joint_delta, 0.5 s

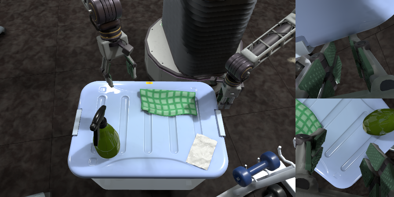R joints 35 84 -35 107 84 -77 3, 539 -476 641, 25 7 -97, 31 -95 0, 70. L joints 69 11 -100 73 73 -71 -34, 541 -43 382, 0 1 -100, -98 20 0, 25. Torso joints 14. Camera 1094 -487 1276, -57 11 -81, 18 98 1

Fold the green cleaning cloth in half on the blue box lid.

R500501500500501500499500 L499484499491502503503501
